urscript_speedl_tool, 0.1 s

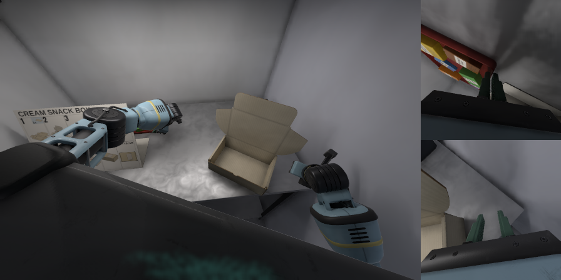R 369 522 270, 29 81 51, 87 0 -49, 30. L -318 581 562, -67 73 14, 11 29 -95, 5. Base. Head 18 50. Camera 604, 0 76 64, 100 0 0

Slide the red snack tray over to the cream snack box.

speedl(in_tool([0.000, 0.000, 0.000, 0.00, 0.00, 0.00]), a=5) # right
rq_move(185) # right
speedl(in_tool([0.080, 0.006, -0.072, 0.00, 0.00, 0.00]), a=5) # left
rq_move(255) # left
set_base([0.000, 0.000, 0.00])
set_head([0.00, 0.00])
